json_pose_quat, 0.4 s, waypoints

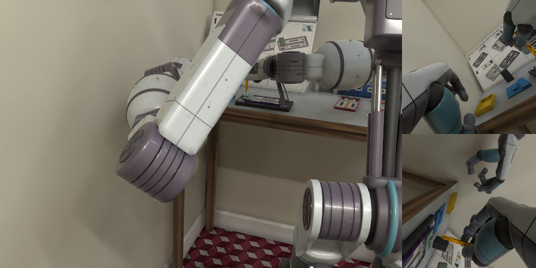R 527 295 928, 96 5 -28, -4 100 7, 2, tips 21 45 153, 33 68 155, 9 68 155. L 471 499 879, 68 7 -73, -73 4 -68, 15, tips 24 -33 133, 26 -83 135, 8 -54 93. Base. Camera -870 237 1254, 92 13 -37, 16 -99 3
{"right": {"position": [0.527, 0.295, 0.928], "rotation": [0.601, 0.005, 0.798, 0.037], "gripper": 0.002, "thumb": [0.021, 0.045, 0.153], "index": [0.033, 0.068, 0.155], "middle": [0.009, 0.068, 0.155]}, "left": {"position": [0.471, 0.499, 0.879], "rotation": [0.287, -0.654, 0.660, -0.232], "gripper": 0.015, "thumb": [0.024, -0.033, 0.133], "index": [0.026, -0.083, 0.135], "middle": [0.008, -0.054, 0.093]}, "base": [0.000, 0.000, 0.000]}

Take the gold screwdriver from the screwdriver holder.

{"right": {"position": [0.528, 0.293, 0.926], "rotation": [0.592, -0.081, 0.796, 0.102], "gripper": 0.000, "thumb": [0.026, 0.067, 0.145], "index": [0.031, 0.054, 0.149], "middle": [0.008, 0.058, 0.150]}, "left": {"index": [0.026, -0.084, 0.135]}}
